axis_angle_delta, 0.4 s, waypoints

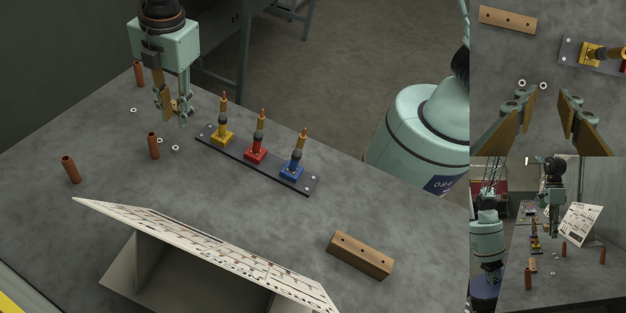R -73 -786 134, 1 3 -100, 65 76 2, 37. Base. Camera 545 -819 699, -62 20 -76, 23 97 6

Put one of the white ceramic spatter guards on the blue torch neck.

position: 0.0 -0.7 -8.9; rotation: -0.98 0.16 0.13 1.6; gripper: 4.1
base: 0.0 0.0 0.0
